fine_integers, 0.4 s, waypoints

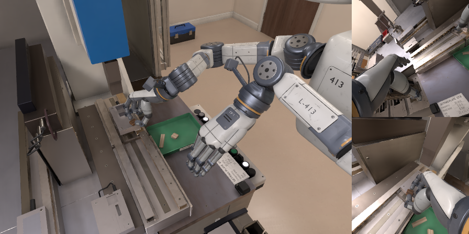R 553 -307 115, 45 14 -88, 36 -93 3, 8, tips 18 31 107, 18 62 109, 6 45 65, -10 42 58, -21 41 52. L 440 -49 186, 0 0 -100, -100 0 0, 96, tips 15 12 123, 21 -106 124, 4 -106 125, -13 -107 122, -28 -104 102. Camera 671 225 632, -32 -65 -68, -89 45 -1
55330,-30682,11526,-29402,-5588,-7456,773,1794,3062,10663,1771,6212,10868,636,4457,6452,-1012,4210,5777,-2136,4089,5239,44038,-4887,18588,22219,-22199,10,9600,1500,1197,12309,2112,-10565,12424,396,-10618,12530,-1257,-10690,12154,-2816,-10436,10223

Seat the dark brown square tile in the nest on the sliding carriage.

55347,-36071,10803,-30496,-1477,-7661,0,1763,3255,10480,1879,5791,10674,638,4457,6517,-1025,4182,5817,-2094,4056,5300,44032,-4894,18550,22216,-22201,6,9600,1500,1197,12309,2112,-10565,12424,396,-10618,12530,-1257,-10690,12154,-2816,-10436,10223
